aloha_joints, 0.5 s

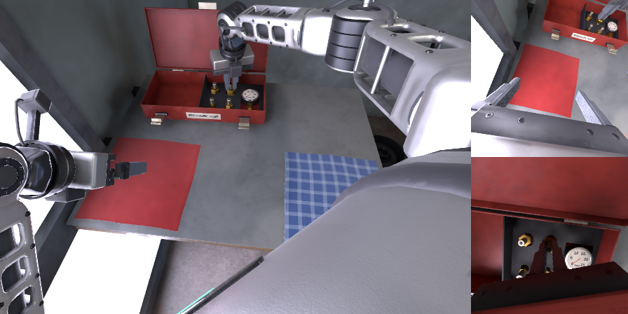R joints 72 37 -84 51 -104 68 -148, 604 -349 50, 18 -6 -98, -29 -96 0, 12. L joints 19 3 -29 125 17 -104 2, 416 30 153, 45 -35 -82, -61 -79 0, 110. Torso joints 460. Base. Head -33 55. Camera 101 -39 502, 48 -31 -82, -54 -84 0
[0.334, 0.061, -0.501, 2.188, 0.292, -1.820, 0.033, 1.00, 1.263, 0.644, -1.466, 0.884, -1.817, 1.192, -2.575, 0.11, 0.460, 0.000, 0.000, 0.000, -0.576, 0.959]

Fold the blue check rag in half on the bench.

[0.334, 0.061, -0.501, 2.189, 0.292, -1.820, 0.033, 1.00, 1.276, 0.653, -1.464, 0.902, -1.816, 1.209, -2.568, 0.27, 0.460, 0.000, 0.000, 0.000, -0.575, 0.959]
